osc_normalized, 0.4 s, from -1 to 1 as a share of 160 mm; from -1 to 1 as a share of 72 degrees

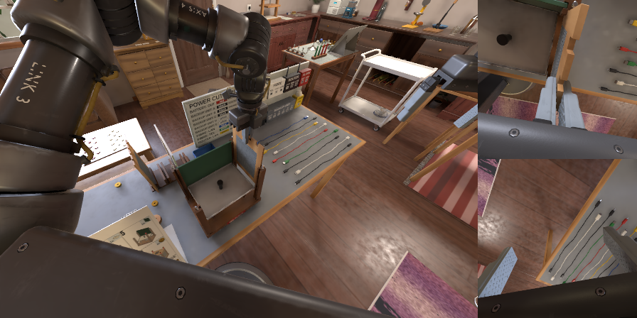R 519 -361 1233, 0 0 -100, 0 100 0, 110. L 526 70 1080, 0 0 -100, 74 -67 0, 5. Base. Head 12 50. Camera 125 15 1455, 63 13 -77, 21 -98 0

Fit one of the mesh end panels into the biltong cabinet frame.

[0.000, 0.000, 0.000, 0.000, 0.000, 0.000, -1.00, -0.008, 0.003, -0.425, 0.000, 0.000, 0.000, 1.00, 0.000, 0.000, 0.000, 0.000, 0.000]
